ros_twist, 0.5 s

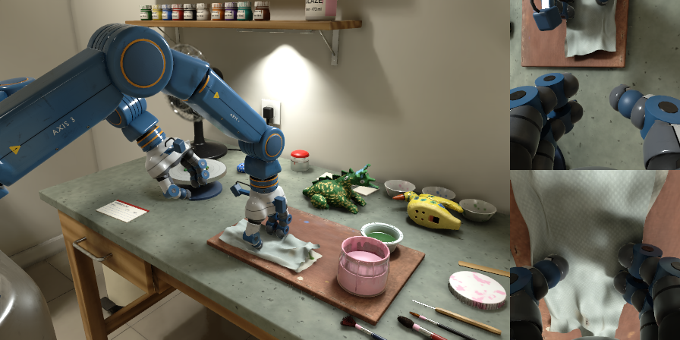R 579 -285 37, 7 -2 -100, 100 0 7, 41, tips 0 -35 115, 15 29 117, -15 29 117. L 508 -122 136, 34 -47 -81, -94 -8 -34, 24, tips 0 24 116, 15 -23 117, -15 -23 117. Camera -23 -741 491, 72 59 -37, 63 -78 -1

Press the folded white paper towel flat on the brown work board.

right_twist: {linear: {x: 0.005, y: 0.000, z: -0.001}, angular: {x: 0.00, y: 0.11, z: 0.00}}
right_gripper: {position: 0.044}
right_thumb: {thumb_x: 0.000, thumb_y: 0.012, thumb_z: -0.002}
right_index: {index_x: 0.000, index_y: -0.007, index_z: -0.001}
right_middle: {middle_x: 0.000, middle_y: -0.005, middle_z: -0.001}
left_twist: {linear: {x: 0.000, y: 0.000, z: 0.000}, angular: {x: 0.00, y: 0.00, z: 0.00}}
left_gripper: {position: 0.025}
left_thumb: {thumb_x: 0.000, thumb_y: 0.000, thumb_z: 0.000}
left_index: {index_x: 0.000, index_y: 0.000, index_z: 0.000}
left_middle: {middle_x: 0.000, middle_y: 0.000, middle_z: 0.000}
